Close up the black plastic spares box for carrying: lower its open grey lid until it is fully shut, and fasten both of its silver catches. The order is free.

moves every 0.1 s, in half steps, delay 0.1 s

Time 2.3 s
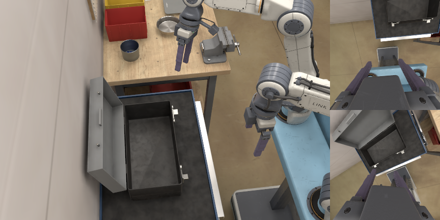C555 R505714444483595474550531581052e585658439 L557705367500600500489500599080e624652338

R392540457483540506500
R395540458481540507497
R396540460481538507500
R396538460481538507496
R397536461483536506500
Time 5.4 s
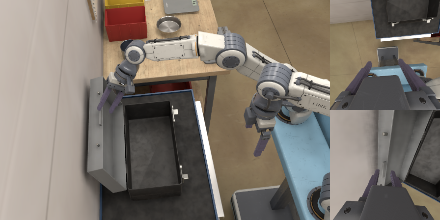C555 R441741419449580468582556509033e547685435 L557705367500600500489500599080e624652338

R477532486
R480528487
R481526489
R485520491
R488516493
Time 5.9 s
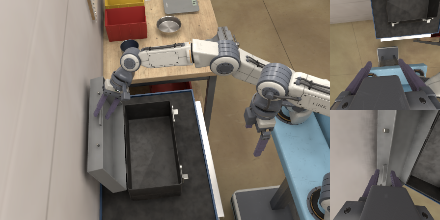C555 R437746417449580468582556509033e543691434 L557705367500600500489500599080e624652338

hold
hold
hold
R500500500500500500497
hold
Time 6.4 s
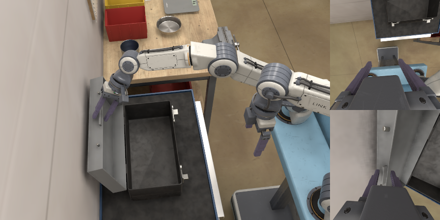C555 R436748416449580468582556509032e541694433 L557705367500600500489500599080e624652338

R500500500500500500497
hold
R500500500500500500497
hold
R500500500500500500497
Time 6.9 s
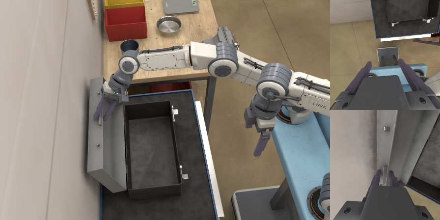C555 R436748416449580468582556509024e541694433 L557705367500600500489500599080e624652338

hold
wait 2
R506498501
R511498502
R518496503500500500497
R525494503
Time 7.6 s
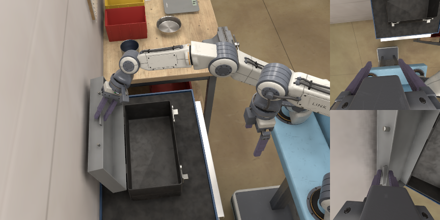C555 R436748416449580468582556509020e542693433 L557705367500600500489500599080e624652338

R533492503497498499500
R540490503
R546490506494496499500
R554488506
R559490507496496500500
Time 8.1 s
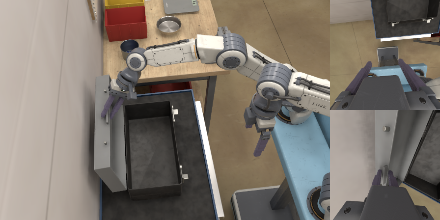C555 R444746417449579465582556509019e549683434 L557705367500600500489500599080e624652338

R564490507496496500500
R569492508494496502500
R572496509494496502500
R575500509493496504500
R576504508493496504500
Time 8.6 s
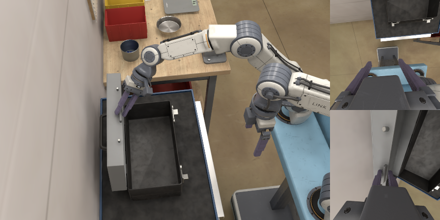C555 R456745418449577462581558509018e557674436 L557705367500600500489500599080e624652338

R577510510493496507500
R577514510493494507500
R579520509492494510500
R577524510490492511500
R576530508490492514500
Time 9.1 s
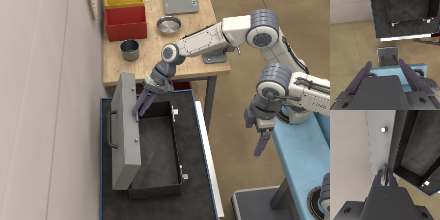C555 R471747420446572456577563508018e568666438 L557705367500600500489500599080e624652338

R572532509490492514500
R566536507491494515500
R562538508492494517500
R556540507493494519500
R552540507493494519500
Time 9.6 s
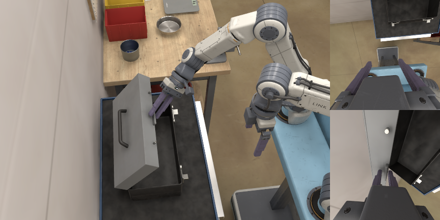C555 R485754421442563449570571507018e573663440 L557705367500600500489500599080e624652338

R546538506496496519500
R542538506496496519500
R537534505496496519500
R531532504497496518500
R525528503496498517500
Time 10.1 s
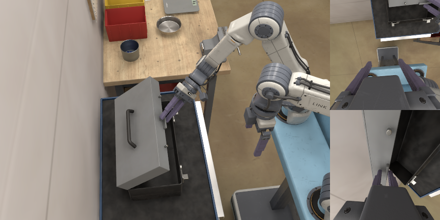C555 R493761422436553445560580506018e572665444 L557705367500600500489500599080e624652338

R520524502497498514500
R515518502498498511500
R510512501
R506506501
hold
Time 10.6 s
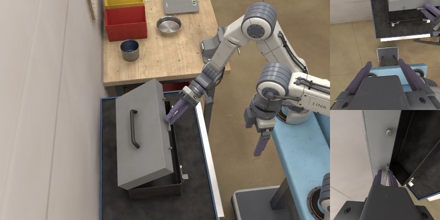C555 R497766423432547443553584506018e567668448 L557705367500600500489500599080e624652338

hold
hold
R503502501499500503500
R503504501
R508510502499500506500
R511514502498500508500
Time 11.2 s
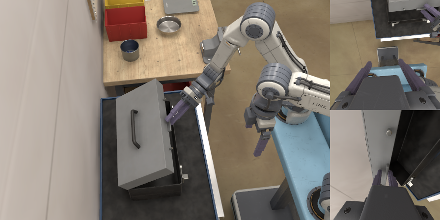C555 R497766423432546443553585505018e567669449 L557705367500600500489500599080e624652338

R515522502499500513500
R517528504498500515500
R519534504497500518500
R519538504498500520500
R521542503498500523500
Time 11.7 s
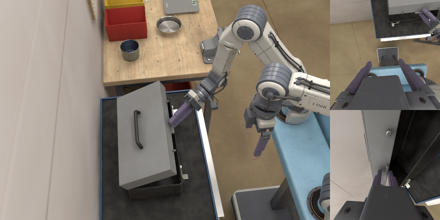C555 R500771423428539442545589504018e562674453 L557705367500600500489500599080e624652338

R521544503498500523500
R521548503497500525500
R520548502497500525500
R518550503497500525500
R517550501496500524500
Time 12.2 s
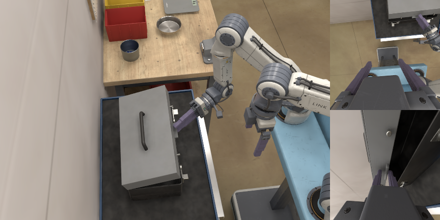C555 R504780424423526442530595503018e552688461 L557705367500600500489500599080e624652338

R514550500498500523500
R514548500497500521500
R510544501498500520500
R509540499497500518500
R506534498498500515500
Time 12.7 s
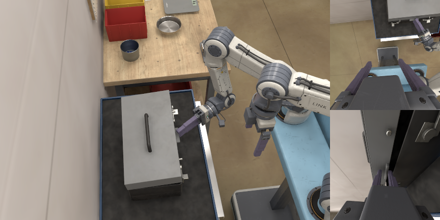C555 R507791424420512441514599501018e544711469 L557705367500600500489500599080e624652338

R504528500499500513500
R503522501498500508500
R502514499499500506500
hold
R500504500
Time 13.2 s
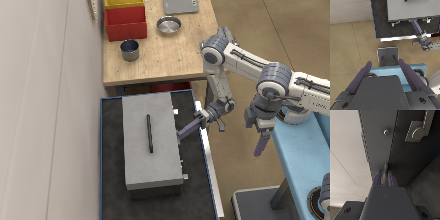C555 R507795424419507441508600500018e542719470 L557705367500600500489500599080e624652338

R500502500
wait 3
R504500502
R506500506500502500500
R515500512502504499500
R519500519502506499500
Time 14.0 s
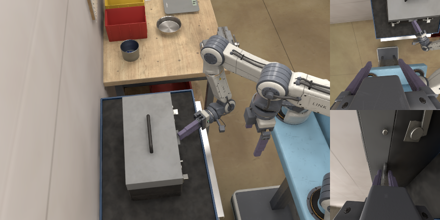C555 R507795424419506441508600500018e542720471 L557705367500600500489500599080e624652338

R526502526501508497500
R529506534502510496482
R531510544502512496500
R530514554502514496500
R528518563502516496500
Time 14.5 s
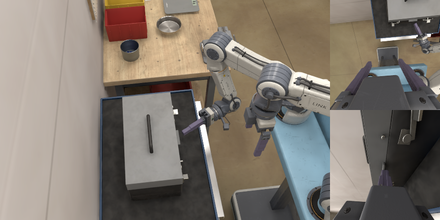C555 R512796429416509446509600501000e546721477 L557705367500600500489500599080e624652338

R526522571504518495500
R522526576504518495500
R518528581503518493500
R512532582503518493500
R507532581503518493500
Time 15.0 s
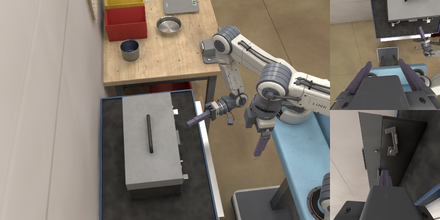C555 R517800443411512456513599502000e556724489 L557705367500600500489500599080e624652338

R501532575503518493500
R496530569504518495500
R491528560504518495500
R488524552504518495500
R485520543503516493500
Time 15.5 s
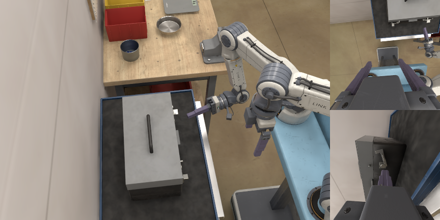C555 R517807457407516467517599502000e563726496 L557705367500600500489500599080e624652338

R484516531502514496500
R483510522502512496500
R486506516501510497500
R489504509501508497500
R492502505501506497500
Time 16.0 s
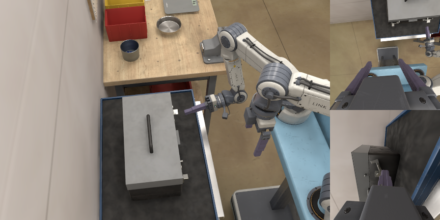C555 R514810464405520477520598502000e562727495 L557705367500600500489500599080e624652338

hold
hold
hold
hold
R494500499
R487502499
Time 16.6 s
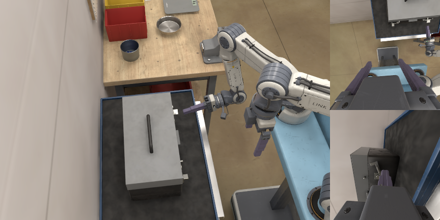C555 R513810465404521479521598502000e561726494 L557705367500600500489500599080e624652338

R476504499
R468504499
R464504499
R466504498
R470504498
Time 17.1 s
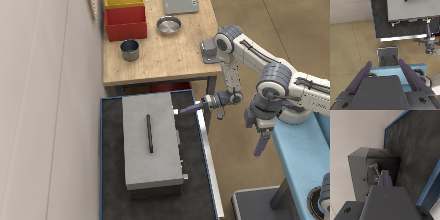C555 R509811465404521479521598502000e558726491 L557705367500600500489500599080e624652338

R478504500
R486500500
hold
R497494502
R500492500
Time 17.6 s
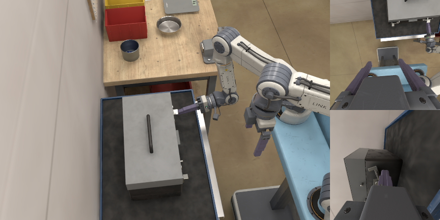C555 R505811464404521479521598502000e555726489 L557705367500600500489500599080e624652338

R500488500
R502484499
R499482498
R501480497
R500476496
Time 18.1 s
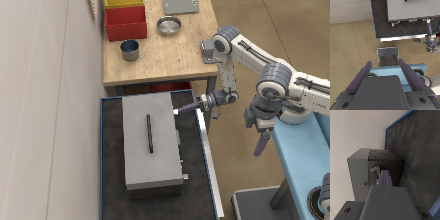C555 R505809465404521479521598502000e555723488 L557705367500600500489500599080e624652338

R501474494
R502474492
R502474489
R501476487
R502476485
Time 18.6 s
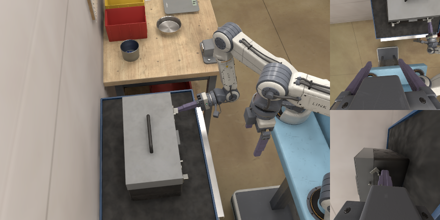C555 R505804463404521479521598502000e555719487 L557705367500600500489500599080e624652338

R501478483
R501480483
R502482480
R502484480
R502486480
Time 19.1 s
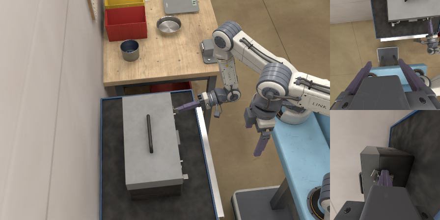C555 R505800460404521479521598502000e554715485 L557705367500600500489500599080e624652338

R501488483
R502490485
R500492486
R501496487
hold
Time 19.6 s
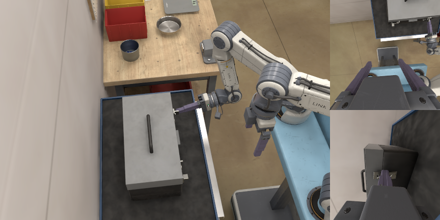C555 R505798457404521479521598502000e552713482 L557705367500600500489500599080e624652338

hold
hold
hold
R502500499 L500502500
R506500501 L497506499498500501500
R509500506 L493512500497502502500
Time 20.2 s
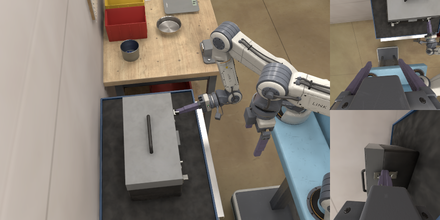C555 R505798456404521479521598502000e551713482 L557705367500600500489500599080e624652338

R512500511 L490518499494502506495
R516498518 L486524500493502507500
R521498522500500500514 L481530500491504508492
R526496526500500500509 L478536502489504509500
R530494528500500500519 L475542502488506510496
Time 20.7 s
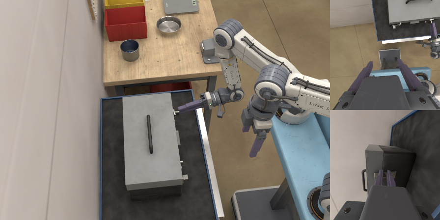C555 R508797459404521479521598502011e554713485 L555710367497600496491504599072e624652338

R537492531 L472546504486506511500
R539490532500500500538 L469552500484508512495
R542488533 L466558503481510515500
R542488533500500500516 L466560503479512516495
R542486533 L463564502479512516500
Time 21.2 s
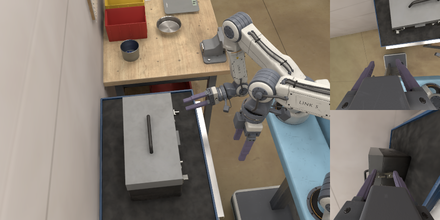C555 R516795466404521479521598502064e566711494 L548721368487598484496515599058e620652340

R541486531500500500511 L463568502477514517494
R539486527 L462572503476516515500
R534488523500500500505 L463574505475516516494
R528492518 L463576505473518517500
R520494513 L463578505473520517494
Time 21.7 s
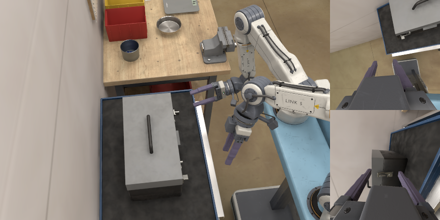C555 R524793471404521479521598502080e576708500 L541735368475592470503531595046e613653346

L464582506471524518500
L464582506470526517493
L467584507470528517500
L468584509470528517494
L469584510470530517500
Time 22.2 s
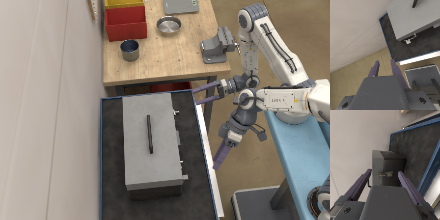C555 R525793472404521479521598502080e578708501 L534751369458581458514551585027e604656356

L470584512469532518493
L473584513469534518500
L473584513470534517494
L476584515470536517500
L476584515470536517495
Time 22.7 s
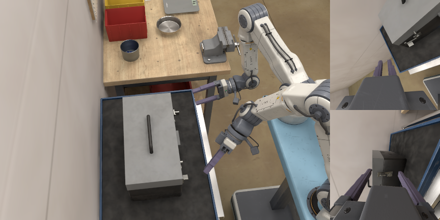C555 R525793472404521479521598502080e578708501 L528768372440565454523570568014e593665371

L479582516470538517500
L480582517473540517500
L482578516473540517500
L485576517473540517492
L487572517475540516500
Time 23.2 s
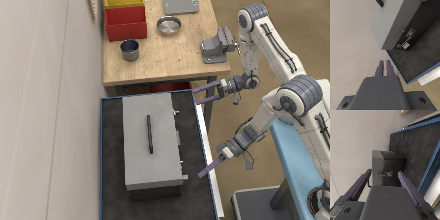C555 R525793472404521479521598502080e578708501 L524782374424550459529583548000e586677385

L490570518475538516500
L492566517476538515500
L492564517476536515500
L495560518481536515500
L496556517483534514500
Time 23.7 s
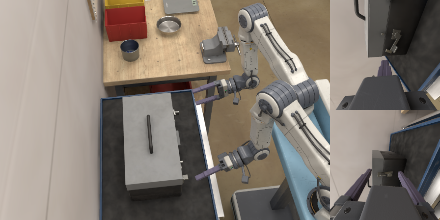C555 R525793472404521479521598502080e578708501 L522795378410535473529592525000e578698397

L498552515484532512500
L498548515484530512500
L499542513486526511500
L500536512488524510500
L501530509491520508500
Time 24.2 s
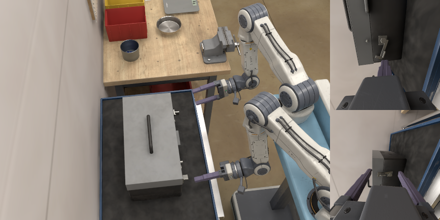C555 R525793472404521479521598502080e578708501 L522805381404525489524597510000e572717402

L503526508493518507500
L503520505494512506500
L502514503495508503500
hold
hold
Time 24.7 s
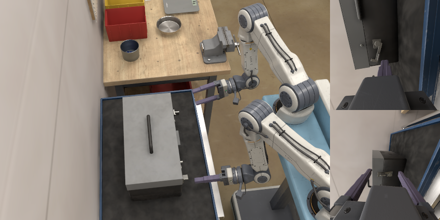C555 R525793472404521479521598502080e578708501 L522810382402521497521598502000e569727401

L500500500500502500500
L500500500
hold
hold
L494500499
L486502497
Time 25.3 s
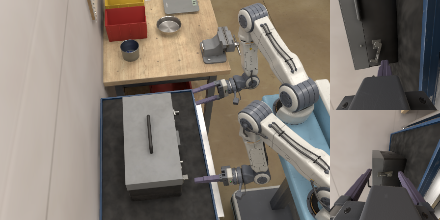C555 R525793472404521479521598502080e578708501 L522810382402521498521598502000e569727401

L475502494
L470502493
L467502493
L467502493
L471502495
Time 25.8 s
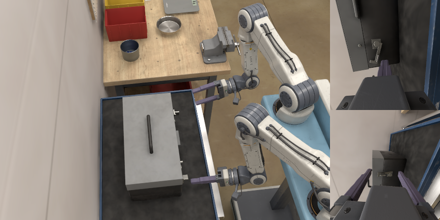C555 R525793472404521479521598502080e578708501 L517810381402521498521598502000e564727397

L476502496
L486500497
L493498497
L497494499
L500492500
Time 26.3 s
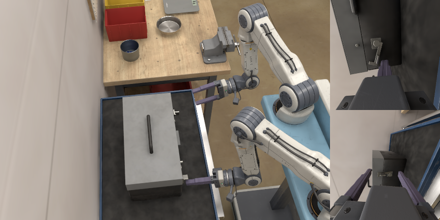C555 R525793472404521479521598502080e578708501 L514811380402521498521598502000e562726394

L500488500
L500484500
L500482500
L501480502
L499476503
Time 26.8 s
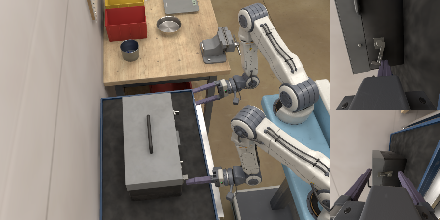C555 R525793472404521479521598502080e578708501 L514808381402521498521598502000e562724394

L500474504
L500474507
L499476510
L499476513
L498476515
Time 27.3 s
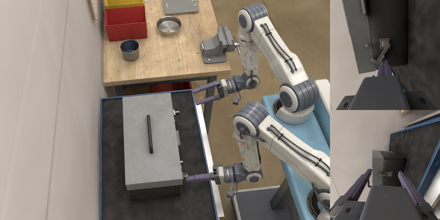C555 R525793472404521479521598502080e578708501 L514804382402521498521598502000e563719394

L499478517
L498478520
L498482520
L498484520
L497488518
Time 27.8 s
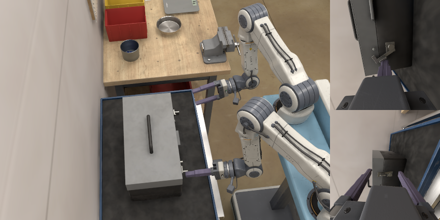C555 R525793472404521479521598502080e578708501 L513799385402521498521598502000e566714395

L497490518
L496492517
L498494515
hold
L498496508
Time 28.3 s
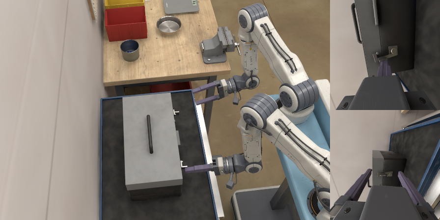C555 R525793472404521479521598502080e578708501 L513797388402521498521598502000e568712396

L499498506
hold
hold
hold
hold
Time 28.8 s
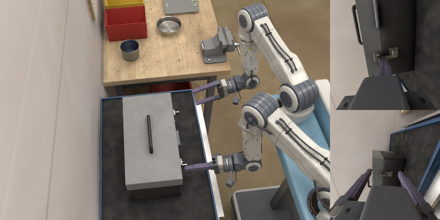C555 R525793472404521479521598502080e578708501 L513797389402521498521598502000e569711397

L501500502
L499500503
L500500504
hold
L500500504
hold
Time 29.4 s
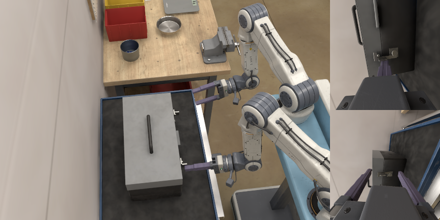C555 R525793472404521479521598502080e578708501 L513797389402521498521598502000e569711397

hold
hold
L503500501500500500500
L506498501
L512498500499498498500
L517498496500496496500
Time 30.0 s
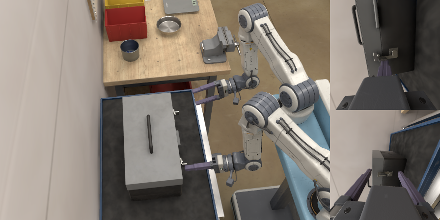C555 R525793472404521479521598502080e578708501 L513797390402521498521598502000e570711397

L523496495497492492500
L528494492496490490500
L531492492496488486500
L534488490495484484518
L535484492494482480500
